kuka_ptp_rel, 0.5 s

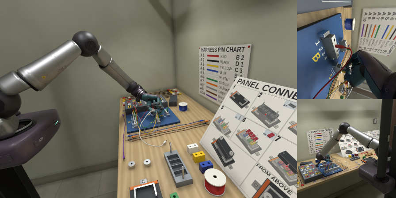R joints -28 65 15 74 -86 72 70, 614 176 53, 0 -79 -62, 100 0 1, 0, tips 13 41 105, 20 50 107, 6 44 66, -10 42 59, -22 41 53. Torso joints 663. Base. Camera 482 -495 405, 13 93 -35, 98 -18 -12

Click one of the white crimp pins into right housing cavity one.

PTP_REL {A1 0.06, A2 -1.50, A3 0.10, A4 0.91, A5 0.43, A6 0.20, A7 -0.48}
GRIP(0.7)
SET_thumb({thumb_x -1.7, thumb_y -21.4, thumb_z 9.8})
SET_index({index_x -3.7, index_y 24.3, index_z 9.9})
SET_middle({middle_x 0.1, middle_y 0.0, middle_z 5.0})
SET_ring({ring_x 0.4, ring_y -1.5, ring_z 6.8})
SET_little({little_x 0.8, little_y -2.2, little_z 6.2})
